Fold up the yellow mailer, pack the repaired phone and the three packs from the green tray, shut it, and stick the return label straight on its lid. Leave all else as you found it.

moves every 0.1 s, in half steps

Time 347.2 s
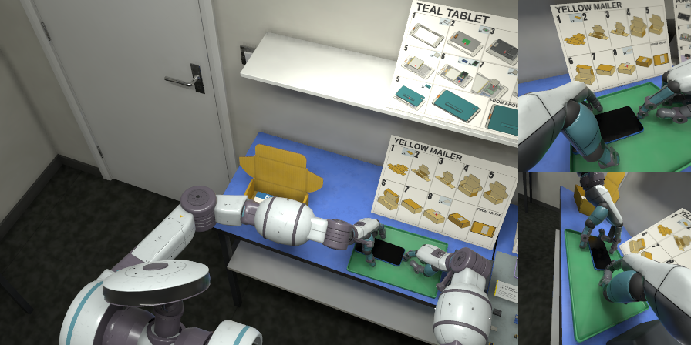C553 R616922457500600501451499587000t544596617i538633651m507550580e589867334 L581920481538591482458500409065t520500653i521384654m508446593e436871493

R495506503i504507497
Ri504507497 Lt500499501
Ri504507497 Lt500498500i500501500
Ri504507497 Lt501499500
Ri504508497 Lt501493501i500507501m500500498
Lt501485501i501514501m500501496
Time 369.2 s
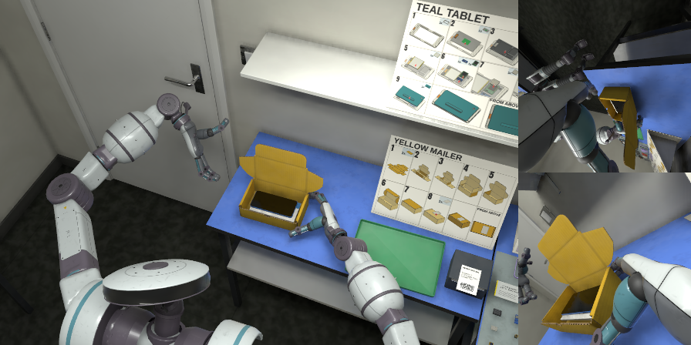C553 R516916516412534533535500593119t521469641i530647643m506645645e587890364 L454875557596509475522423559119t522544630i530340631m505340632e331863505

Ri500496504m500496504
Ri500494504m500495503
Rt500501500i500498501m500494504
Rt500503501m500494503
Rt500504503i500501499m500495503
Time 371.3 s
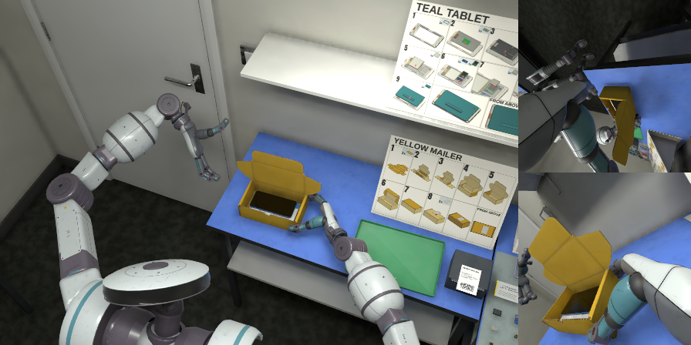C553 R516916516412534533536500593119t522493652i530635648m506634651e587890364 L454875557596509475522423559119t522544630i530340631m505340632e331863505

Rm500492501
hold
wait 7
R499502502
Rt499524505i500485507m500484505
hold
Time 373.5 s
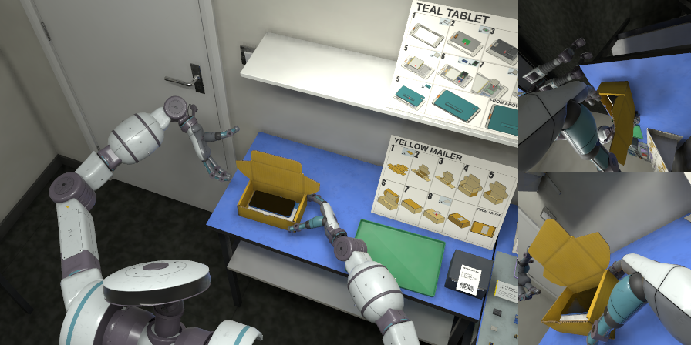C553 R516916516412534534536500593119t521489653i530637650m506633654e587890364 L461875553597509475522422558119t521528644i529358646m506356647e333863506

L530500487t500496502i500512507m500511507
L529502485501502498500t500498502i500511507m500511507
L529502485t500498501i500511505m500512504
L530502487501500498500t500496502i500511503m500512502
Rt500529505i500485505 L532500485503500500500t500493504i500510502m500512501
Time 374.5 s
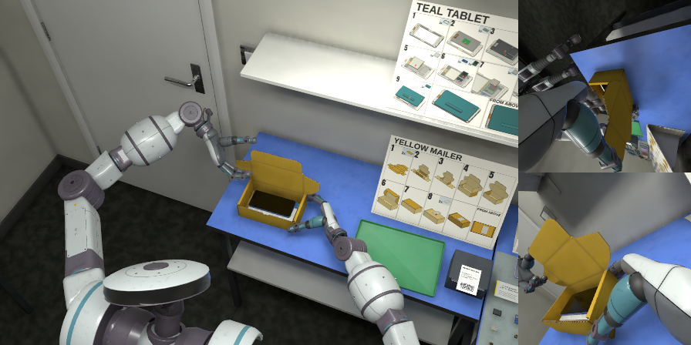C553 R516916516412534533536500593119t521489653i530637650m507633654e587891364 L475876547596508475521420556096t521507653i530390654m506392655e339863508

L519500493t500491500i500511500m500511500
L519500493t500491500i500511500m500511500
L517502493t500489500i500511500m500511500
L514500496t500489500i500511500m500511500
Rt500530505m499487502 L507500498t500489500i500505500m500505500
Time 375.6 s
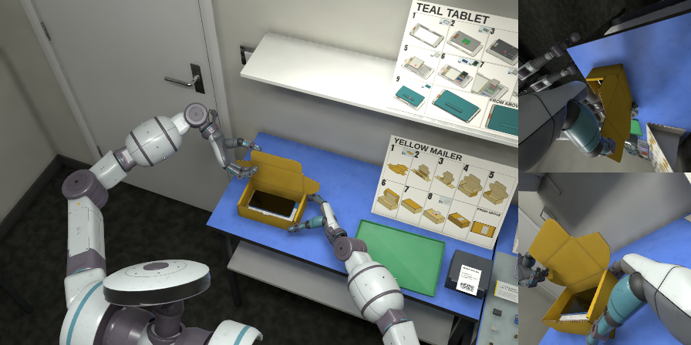C553 R516916516412534534536500593119t521489653i530637650m506633654e587890364 L479875545596508475521420556048t522479653i530411654m506411654e342863508

L500502500503500497500t500495500m500499500
L500502500510502495500t500496500i500501500m500501500
L499502502514502493500t500489498i500506499m500504499
Rt501531504i500486504m499486501 L499502502514502493500t500499500i500499500m500499500
L499504502514500493500t500501500m500498500
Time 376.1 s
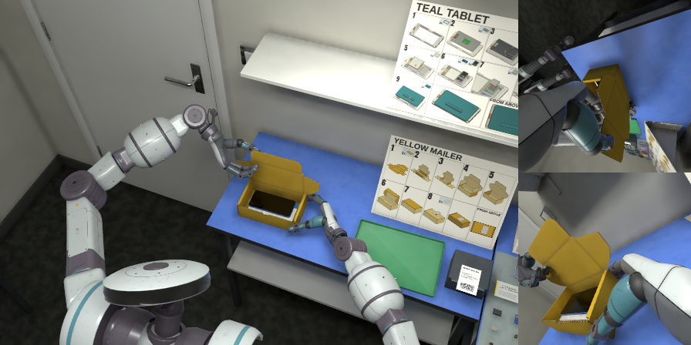C553 R516916516412534534536500593119t522490653i530637650m506633654e587891364 L479876545596506474519415550035t522470652i530416654m506413654e340864508

L500504500515500492500
L500502500515500492500e486498495
L499502502514502493500
L499500502515500495500
L498504499515498495500
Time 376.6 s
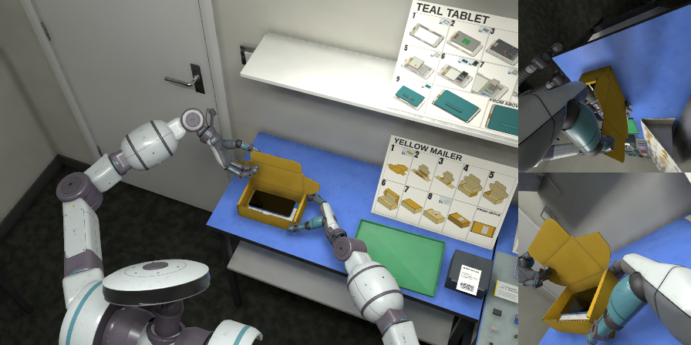C553 R516916516412534534536499593119t522491653i530636649m506633654e586890364 L479876545596504474514409538043t522474653i530411654m506410654e337865507

L498502496515496495500t499499500
L498504496512496495500
R502502501 L500504497514496496500
Rt499528504 L498506499515496495500t498498500
L498506496515496495500t499496500i501501500
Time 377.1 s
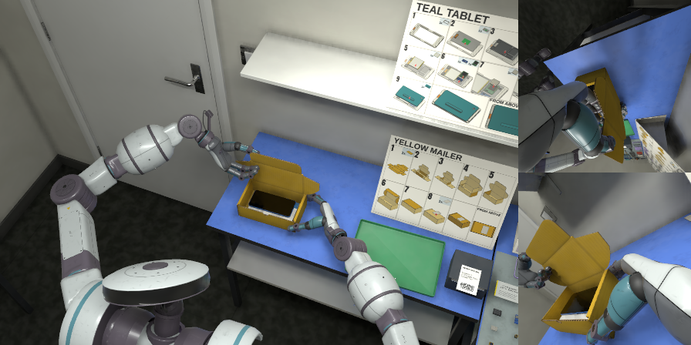C553 R516916516412534534536499593119t522491653i530637649m506633654e586890364 L479876544597503477509404527044t523475653i529411654m506410654e332865505

L498506496514496496500t499493499i501503500m500501500
L500506497514496496500
L500508500515496495500
L498510499515496495500m500501500
L498508499514496496500t498495499
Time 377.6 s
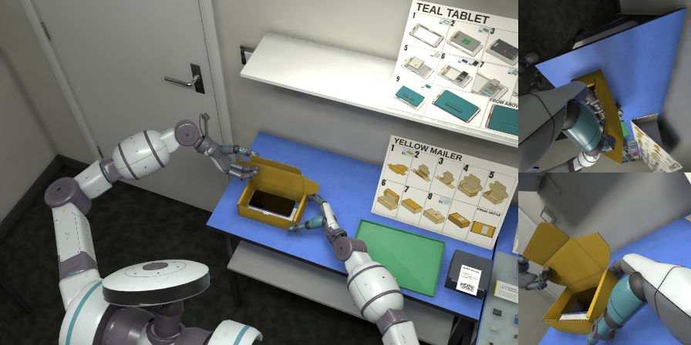C553 R516916516412534534536500593119t522491653i530636649m506633654e586890364 L478877543598501481504401516042t524474653i529413654m506411654e328866503

L498510499512496495500i501501500
L498512499514494493500t498496500i501500500
L500512497515494495500m500499500
L500512497514494496500e483496493
L501512498514496496500t497495499
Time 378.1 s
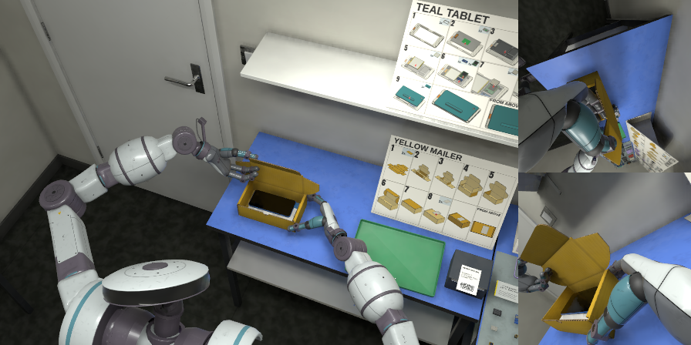C553 R516916516412534534536500593119t522491653i530636649m506633654e586890364 L478878542599499484500400506043t525476654i529414654m506411654e324867501

L501512498514496496500i501498500
L501514498515494495500
L501514498517494493500
L500516497519494493500t497493499i501499500m500501500
L500516497519494493500t497492499
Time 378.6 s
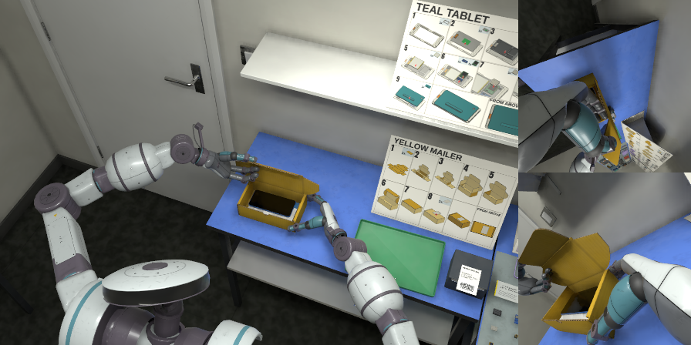C553 R516916516412534534536500593119t522491653i530636649m506633654e586890364 L478879541599495487494400494043t524476653i529416654m506411654e319868499

L501514498515494495500t497491499i501499500
hold
Lt497492499
Lt498493499i501498501
Lt498494499i501497501
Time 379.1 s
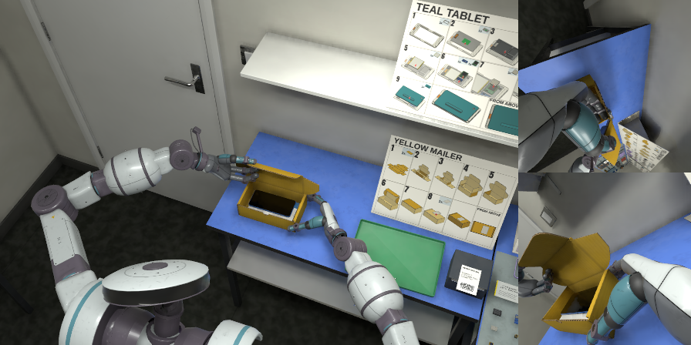C553 R516916516412534534536500593119t522491653i530637649m506633654e586890364 L478880541599493489491401487041t524475653i529416653m506412654e317869498

Lt498495499
L502512501503498500500t497496500i501496501
L501514498506498500500m500499501
L500514497507500498500t497496500i501495501
L500514497506500500500m500499500
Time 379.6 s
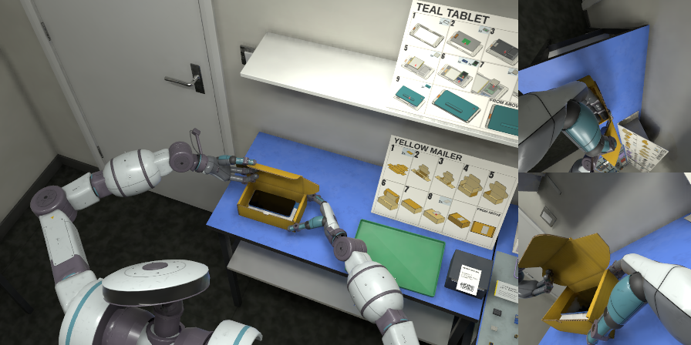C553 R516916516412534534536500593119t522491653i530637649m506633654e586890364 L477880540599492489491402485043t524477654i529416654m506411655e316870498

L501516498506500500500t498496500
Rt499530504i500487505 L501516498t498495499
L501518498504500498500
L501516498t498493499
L501516498503500500500t498490499i500499500m500501500
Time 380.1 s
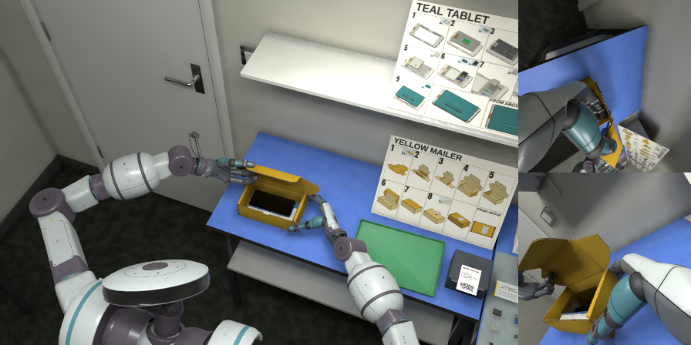C553 R516916516412534534536500593119t522491653i530638649m506633654e586890364 L477882539599491489489402481047t523480654i530414654m506411654e315871497

L500518500503500500500t499486499i500502500m500502500
L500520500503500500500t499484498
L500520500
Lt499488498i500499500
Lt500491499i500498500
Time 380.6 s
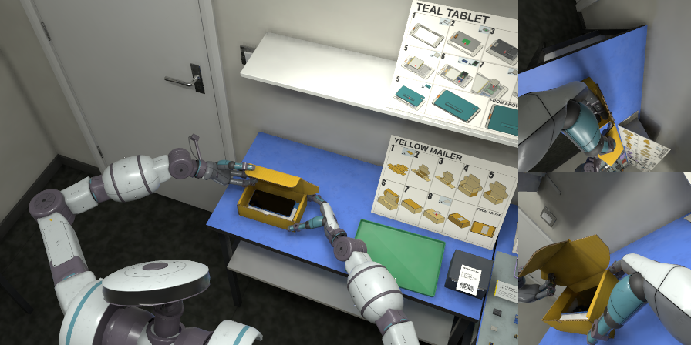C553 R516916516412534534536500593119t522491653i530638649m506633654e586890364 L477884539599491488489403479042t522477654i529416654m506413654e315872496

Lt500493499i500497500m500499500
Lt500496499i500495500m500498500
Lt500495499
L502510501t500493499
L500512500500500500500t500491499
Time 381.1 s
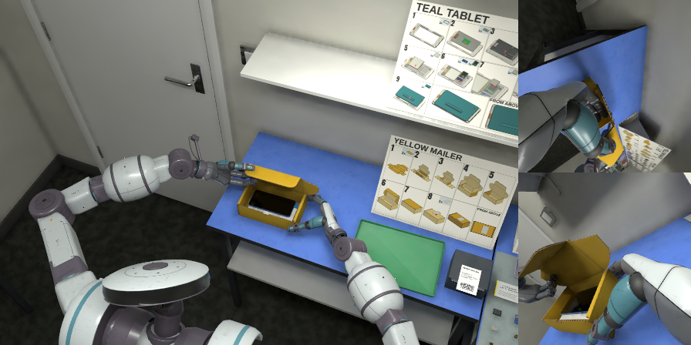C553 R516916516412534534536500593119t522491653i530638649m506633654e586890364 L477885539599491488489403479048t521479653i529411654m506411654e315872496

L500516500t500489499i500500501
L500518500t500488499e497496500
Lt500487499
Rt498529504i500486505 Lt500485499
Lt501485498
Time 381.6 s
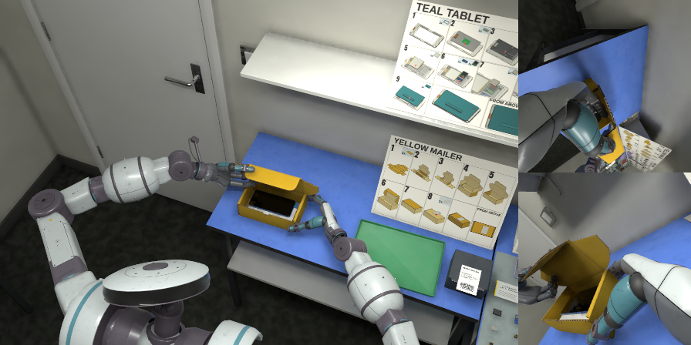C553 R516916516412534534536500593119t522491653i530638649m506633654e587890364 L476886538599490488488403479046t521478654i529411655m506411654e314872496

Lt501485498
hold
Lt501487498
hold
hold
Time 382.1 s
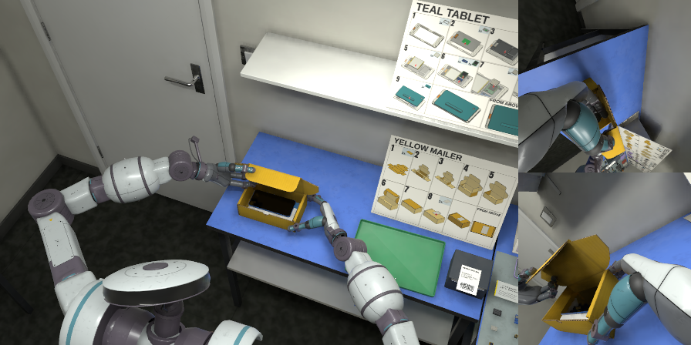C553 R516916516412534534536500593119t521491653i530638649m506633654e587890364 L477886538599490488488403479041t521473653i529411655m506411654e314872496

hold
hold
hold
L502512504
L502516504
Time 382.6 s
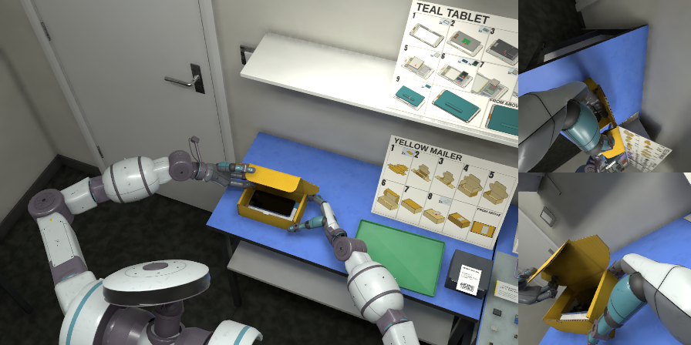C553 R516916516412534534536500593119t521491653i530638649m506633654e587890364 L477886538599491488488403479041t521472653i529411655m506411654e314872496

hold
Rt499530504i500487504 Lt500490498
hold
Lt500491498
hold
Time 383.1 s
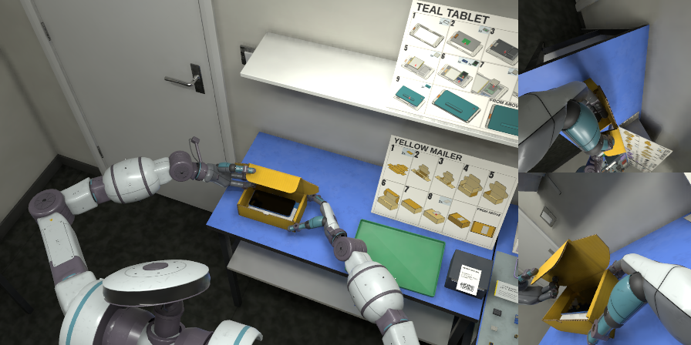C553 R516916516412534534536500593119t521491653i530637649m506634654e587890364 L477887538599491488488403479041t521472653i529411655m506411654e314872496

hold
L500506503
L500502503t500492498
L500500503
L500498503
L500498503t501494499
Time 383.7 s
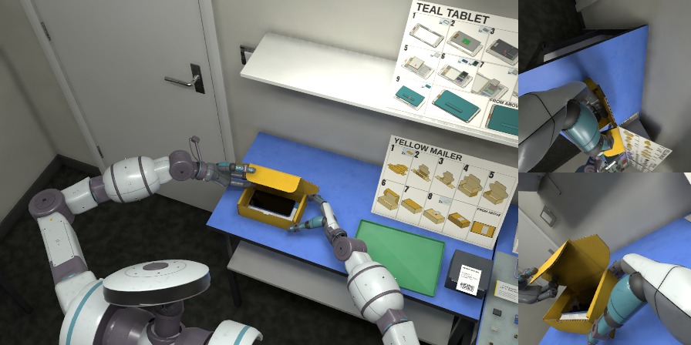C553 R516916516412534534536500593119t521491653i530637649m506634654e587890364 L477886538599491488488403479039t521471652i529411655m506411654e314872496

L500498503
L500498503499500502500t501495499
L502496504t501496500
L502496507496500502500
L502496507t501497500
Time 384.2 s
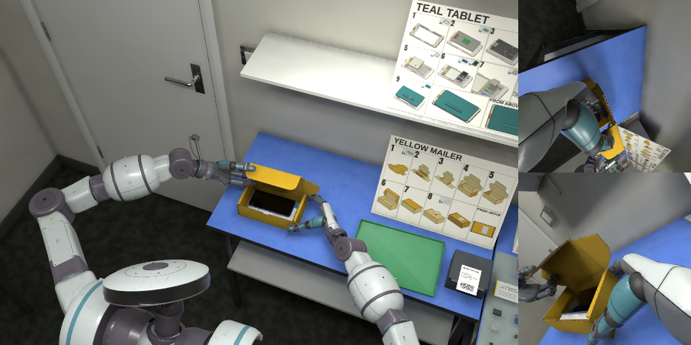C553 R516916516412534534536500593119t521491653i530637649m506634654e587890364 L477884539599491489489403480040t522471653i529411655m506411654e315871497

L503494505496500502500t500497500
L503494505496500502500
L503494505496500502500t500498500
L503494505
Rt500531504 L503490505499500502500
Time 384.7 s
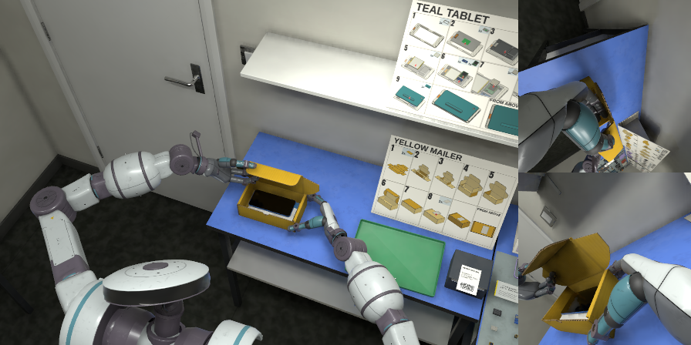C553 R516916516412534534536500593119t521491653i530637649m506634654e587890364 L477882540599492489490402483040t522471653i529411655m506411654e316870497

L503490505t499499499
hold
L500498503i501500499
Lt499501500
hold
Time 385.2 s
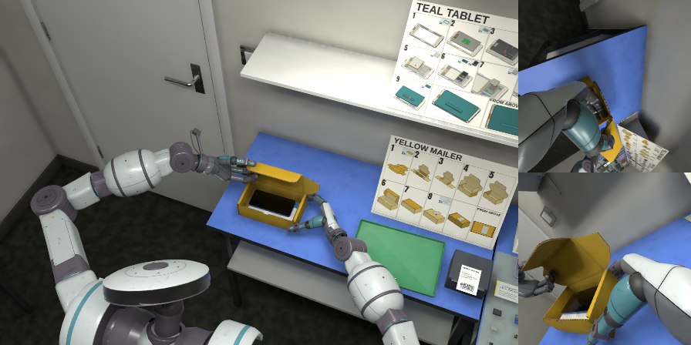C553 R516916516412534534536500593119t522491653i530637649m506634654e587890364 L478881541599493489491402483040t522471653i530410654m506411654e317869498

Lt498501500
Lt498501500
hold
L500502503
Lt499501500
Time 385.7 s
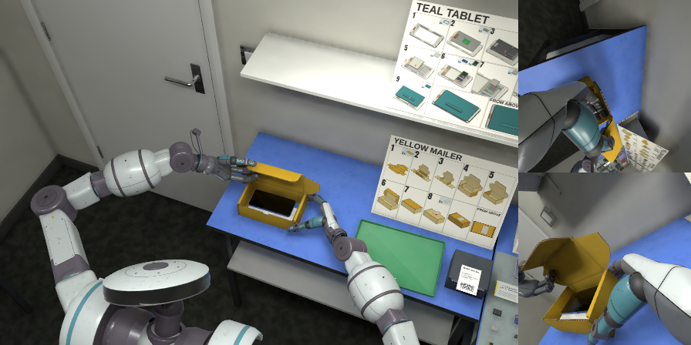C553 R516916516412534534536500593119t522492653i530637649m506634654e587890364 L478881541599492489491402483042t521473653i530411654m506411654e317869498

Lt499501501i501501501
hold
hold
Lt499499500
L482500503t499501500i500498500m500498500
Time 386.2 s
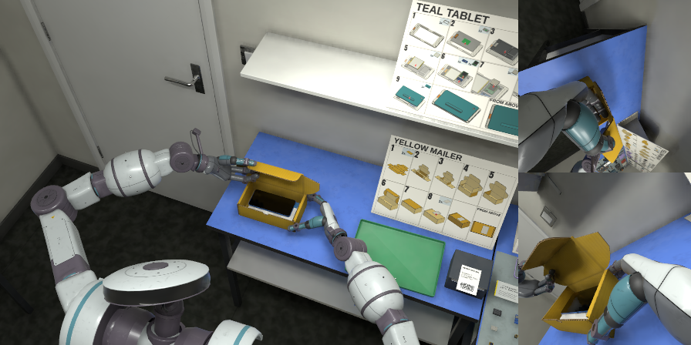C553 R516916516412534534536500593119t522492653i530637649m506634654e587890364 L478881541599492489491402483043t521475654i530411655m506411654e317869498

L449498506
L422498514503500500500t499501499i500497499
L412498521508502499500t500500499e438498461
L415500527514504499500i499500500
L420502528517506499500t501500500
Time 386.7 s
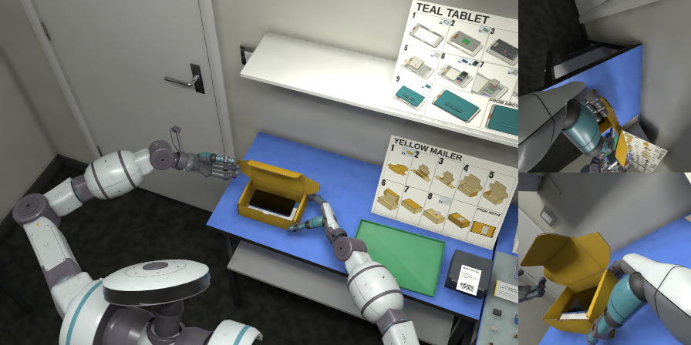C553 R516916516412534534536500593119t522492653i530637649m506634654e587890364 L459880545599493487490403476046t520475653i530408655m506409654e304869490

L437506527521506500500
L466506526527508500500
L493508523531510501500
L504508522534510501500
L503508521534510501500e503504503
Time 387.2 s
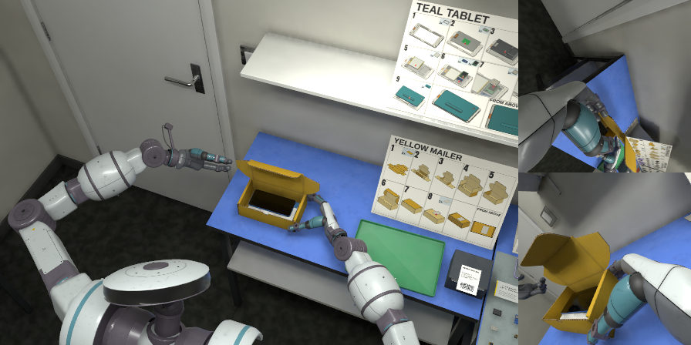C553 R516916516412534534536500593119t522492653i530637649m506634654e587891364 L452882551598498478488412454046t521476653i529409655m506409654e300872487

L501508520535508499500
L503506521535508499500
L503508521534508501500
L501508523534510501500
L500506521534510501500
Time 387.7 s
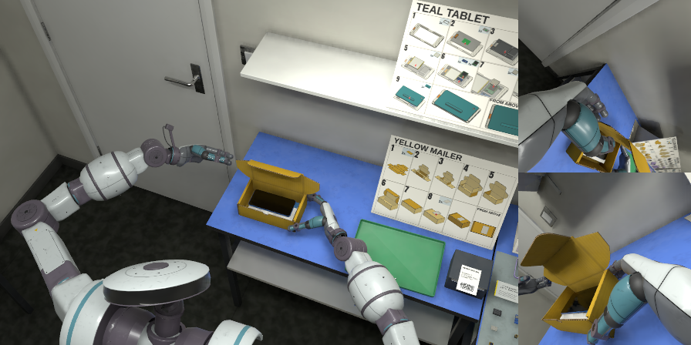C553 R516916516412534534536500593119t522492653i530638649m506634654e587891364 L453884556595506470483430431046t521476653i529409655m506409654e302874487

L501506520533510499500
L503504518533508499500
L503504518534508498500
L501504520535508499500e506510500
L501508520534508501500
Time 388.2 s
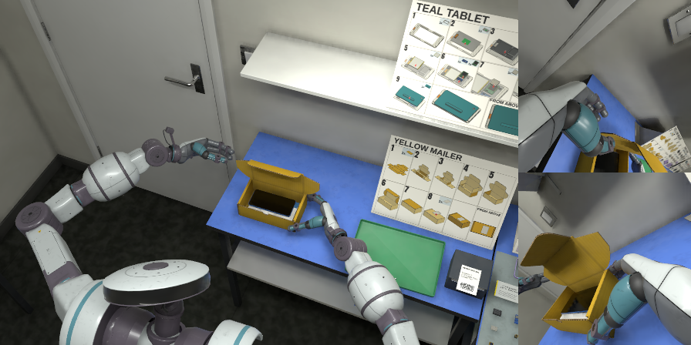C553 R516916516412534534536500593119t522492653i530637649m506634654e587891364 L453885560593516466477453415046t521476653i529409655m506409654e303878488

L501504520534510501500
L503510518533510499500
L501506520534510498500
L500506521535508499500
L500504518534508501500
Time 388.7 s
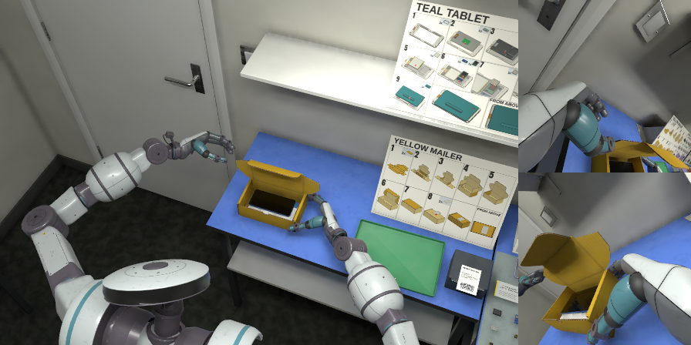C553 R516916516412534534536500593119t522492653i530638649m506634654e586890364 L453887565590527465469481407046t521476653i529409655m506409654e306884488

L502506515534508501500
L503504518533510499500
L521510516527508500500e526524510
L552516514514504499500
L567522503
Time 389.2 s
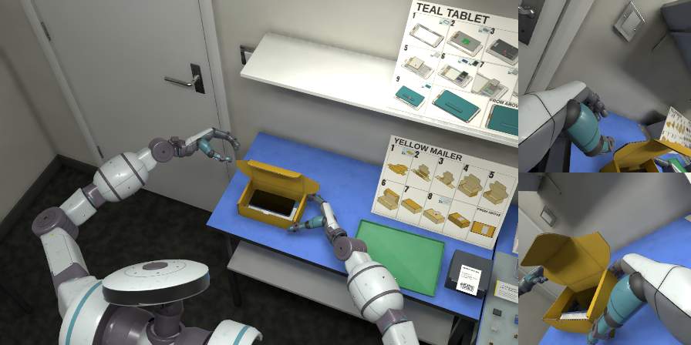C553 R516916516412534534536500593119t522492653i530638649m506634654e586891364 L459890568587534466463500407046t521476653i529409655m506409654e312890490

L555520495
L533514489
L526512488e509496508
L521510492
L512506495
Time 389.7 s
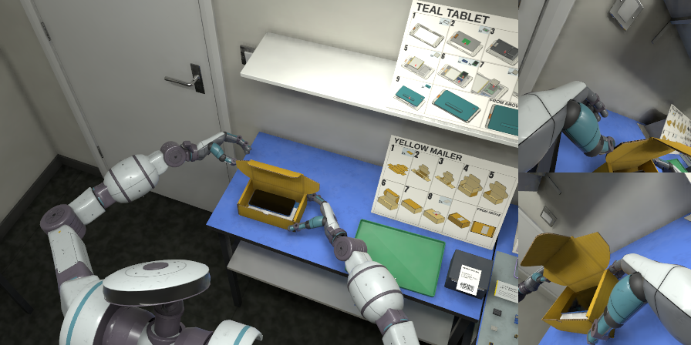C553 R516916516412534534536500593119t522492653i531637649m506634654e587891364 L467894566587534466464500407046t521475653i529409655m506409654e318891493

hold
hold
hold
L497502492
L493504481
L490504475
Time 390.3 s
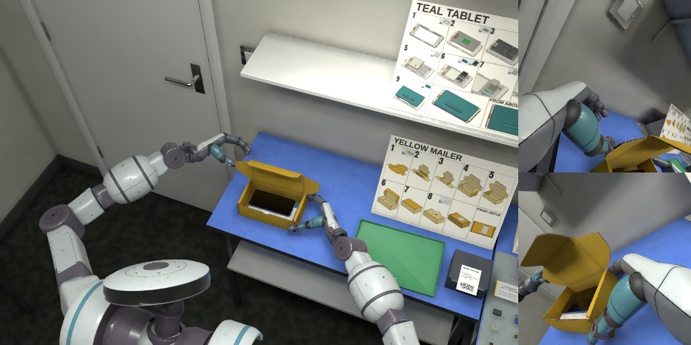C553 R516916516412534534536500593119t522492653i531637649m506634654e587891364 L467894564588534466464500407046t521475653i529409655m506409654e316890493

L491504476
L491504476
L491504476
L491504476
L497504476t500502500
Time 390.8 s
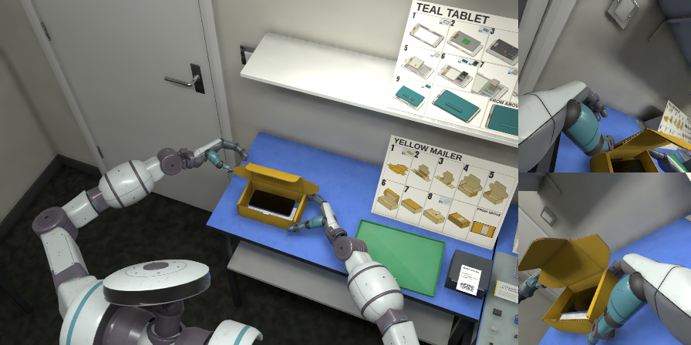C553 R516916516412534533535500594119t521492653i531637649m506634654e586891364 L464895558588534466464500407044t521473653i529409655m506409654e312889490

L500504476t500503500
L500502476t500504501
L500502479t500505501e488490495
L503504479
L507504480t500506501
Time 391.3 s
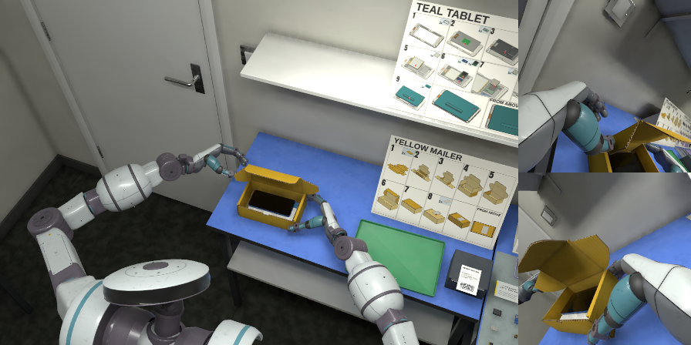C553 R516916516412534533535500594119t521492653i530637649m506634654e586891364 L464895553588534466464500407044t521473653i529409655m506409654e309888489

L509506478t500506500
Lt499506500
Lt499506500
hold
hold
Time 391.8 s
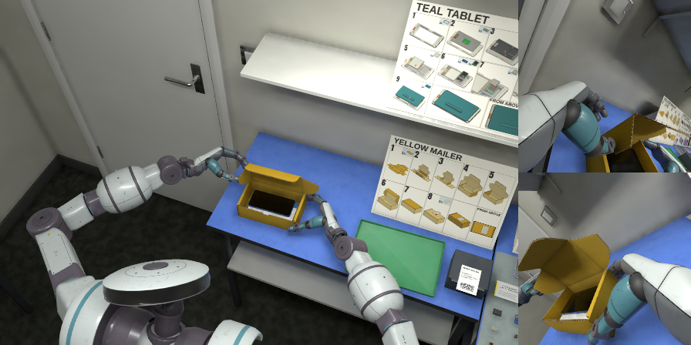C553 R516916516412534533535500594119t521492653i531637649m506634654e586891364 L465896550588534466464500407048t521478653i529409655m506409654e308888488

L505500494t500502500
L508500488
L510498485t500501500
L509498487
L511498488t501500501
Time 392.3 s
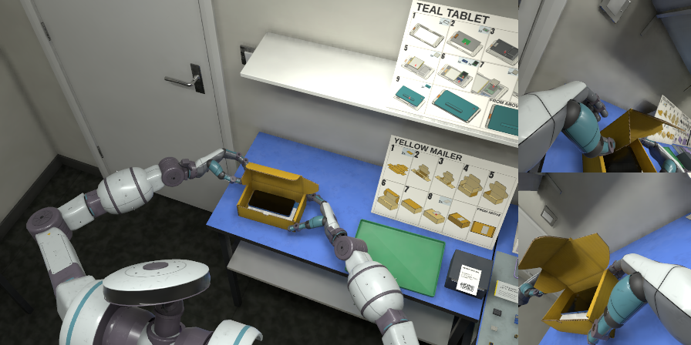C553 R516916516412534533535500594119t521492653i531637649m506634654e586891364 L467895548588534466464500407048t521477653i529409655m506409654e308887489

L512500489
L514500491t501499501
L514502491
L514502491t501500500
L515502492e508496507
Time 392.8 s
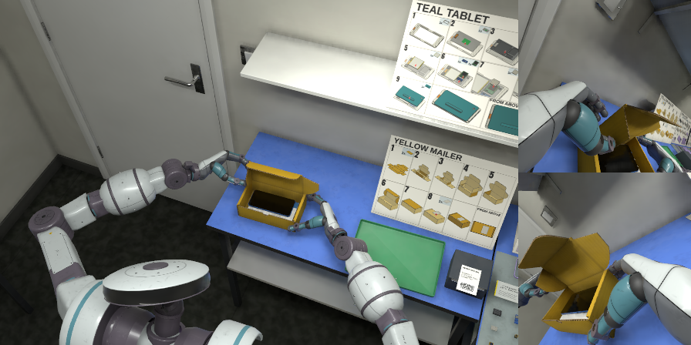C553 R516916516412534533535500594119t521492653i530637649m506634654e586891364 L470896545588534466464500407046t521476654i529409655m506409654e310887489

L515500492t501500499
L514500493
L515500495
L517500499
L518500497t500501500
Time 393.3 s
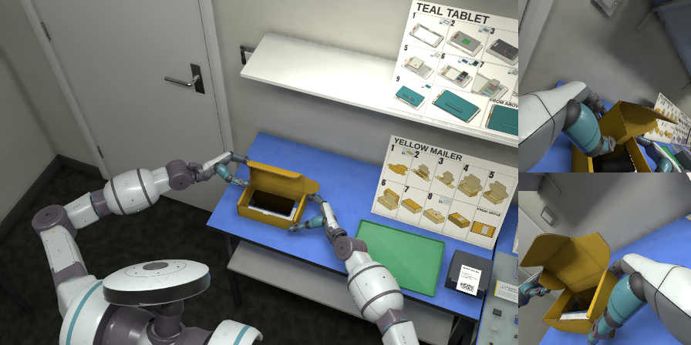C553 R516916516412534533535500594119t521492653i530637649m506634654e586891364 L474895544588534466464500407046t522475653i529409655m506409654e312887491

L515500498
L515500498
L516498500
L517498502t500501501
L516498503
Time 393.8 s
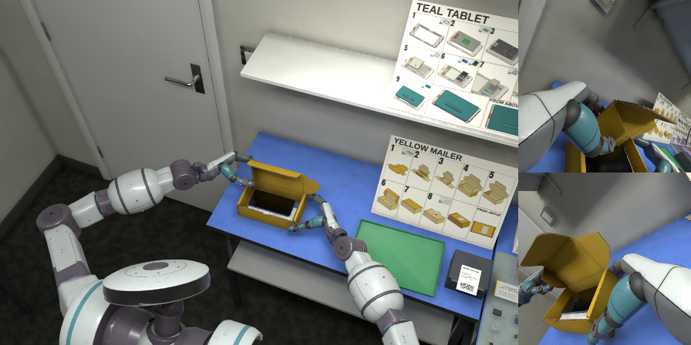C553 R516916516412534533535500594119t521492653i530637649m506634654e586891364 L478895544587534466464500407047t521476653i529409655m506409654e315888492

Rt501530504i499487504m499484502
hold
Lt501499500
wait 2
L509498505
L513498509
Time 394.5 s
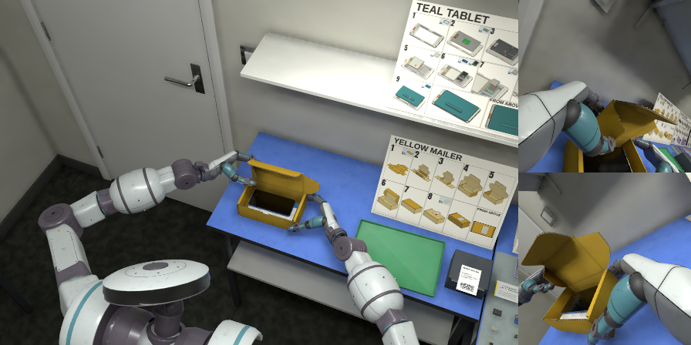C553 R516916516412534533535500594119t521492653i530637649m506634654e586891364 L479894544588534466464500407047t521476654i529409655m506409654e317889493

L519498512
L519500512t501499499
L521498513e521496513
L522498514
L516498512t501498500
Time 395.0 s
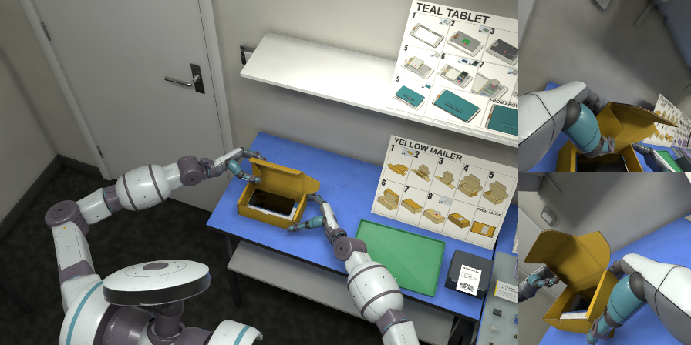C553 R516916516412534534536499593119t522492654i530637649m506634654e587891364 L484894547587534466463500407047t521476653i529409655m506409654e321889496

L507502504
hold
hold
hold
L508502509
L511500515t500499500
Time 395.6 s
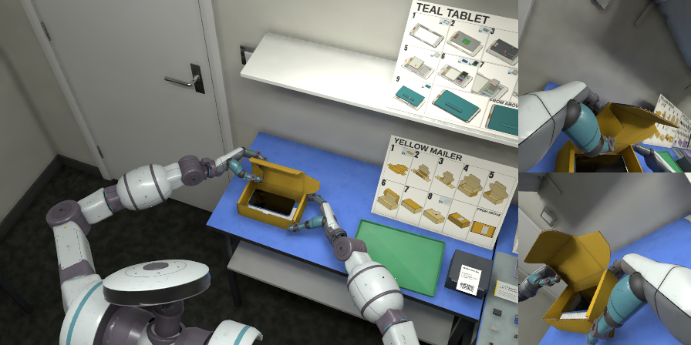C553 R516916516412534534536499593119t522492654i530637649m506634654e587891364 L485894548588534466464500407046t522475653i529409655m506409654e323889496

L509500514
L505500507
Rt499530504i500488505
hold
hold
